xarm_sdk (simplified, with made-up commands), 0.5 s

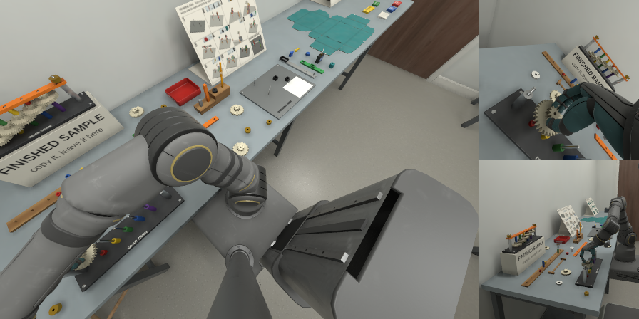R 241 413 102, 1 0 -100, 100 6 1, 19, tips 13 24 104, 20 55 105, 5 55 105. Base. Camera -18 115 551, 31 -32 -90, -72 -69 0
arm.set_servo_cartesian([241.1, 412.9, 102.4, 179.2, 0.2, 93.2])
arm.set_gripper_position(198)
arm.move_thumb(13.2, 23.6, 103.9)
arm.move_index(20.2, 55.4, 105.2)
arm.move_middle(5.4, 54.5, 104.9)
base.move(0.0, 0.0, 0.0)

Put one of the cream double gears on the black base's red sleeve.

arm.set_servo_cartesian([241.2, 413.2, 60.3, 179.3, 0.2, 93.2])
arm.set_gripper_position(36)
arm.move_thumb(13.1, 33.4, 101.2)
arm.move_index(19.0, 50.2, 104.0)
arm.move_middle(5.6, 49.4, 102.9)
base.move(0.0, -0.2, 0.0)
